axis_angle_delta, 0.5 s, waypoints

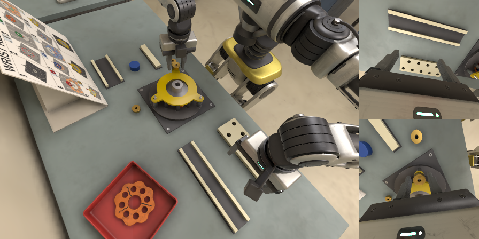R 310 -23 83, 0 0 -100, -98 20 0, 40. L 324 400 132, 0 0 -100, 12 -99 0, 99. Base. Camera 547 384 566, -27 -37 -89, -89 45 8

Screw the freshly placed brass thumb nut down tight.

right position: 0.0 0.0 0.0; rotation: 0.00 0.00 1.00 63.0
left position: 0.0 0.0 0.0
base: 0.0 0.0 0.0
